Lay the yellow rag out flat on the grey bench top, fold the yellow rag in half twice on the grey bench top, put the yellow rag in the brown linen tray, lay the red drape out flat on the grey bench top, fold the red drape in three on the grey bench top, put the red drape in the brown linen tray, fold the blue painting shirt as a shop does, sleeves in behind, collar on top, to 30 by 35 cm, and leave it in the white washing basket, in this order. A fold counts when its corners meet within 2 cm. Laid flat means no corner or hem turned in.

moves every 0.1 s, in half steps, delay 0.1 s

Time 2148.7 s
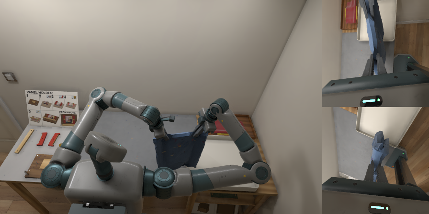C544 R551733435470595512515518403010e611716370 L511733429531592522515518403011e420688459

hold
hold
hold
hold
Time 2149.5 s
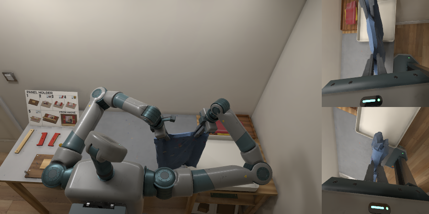C544 R553732433471595513514517403010e613716368 L514732428532592522514518403011e423688459

B503457477
B503450473
B503447471
B503446471
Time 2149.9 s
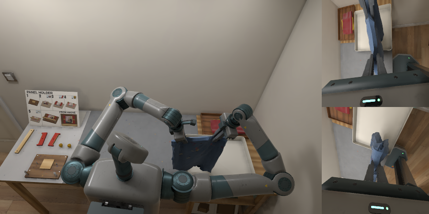C544 R585733424471595515506517402010e638716353 L545733422533592519506518402011e457688460

B503448472
B503453474
B503461478
B502470484
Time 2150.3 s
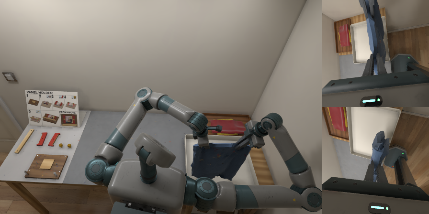C544 R611733412472595517498518402010e659716338 L571733413534592517498518402011e486688459

B501481490
hold
hold
hold
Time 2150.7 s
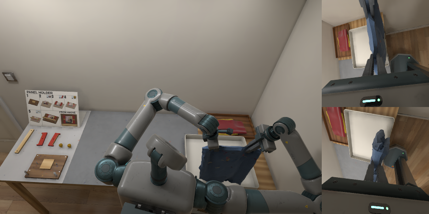C544 R617733409473595518497518402010e664716335 L577733411535592516496518402011e493688458

hold
hold
hold
hold
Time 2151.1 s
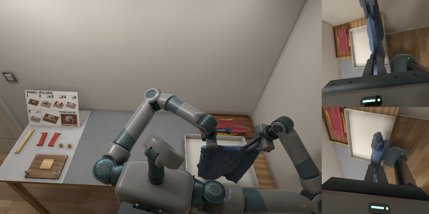C544 R616733410473595518497518402010e663716334 L577733411535592516496518402011e493688458

hold
hold
hold
hold
